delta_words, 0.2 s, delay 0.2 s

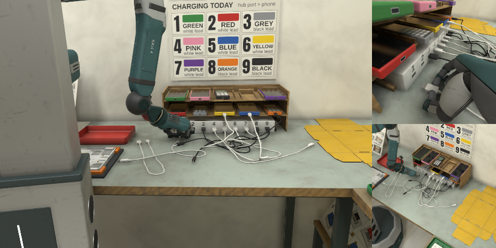R -30 361 1038, 3 82 58, 100 0 -5, 4, tips 18 33 106, 19 60 108, 7 45 62. Base. Camera 1178, -1 29 96, 100 3 0

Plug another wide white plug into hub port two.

R right 23 up 13 away 2 cw 1 close 4t501507496i501492495m500500501 B500500500
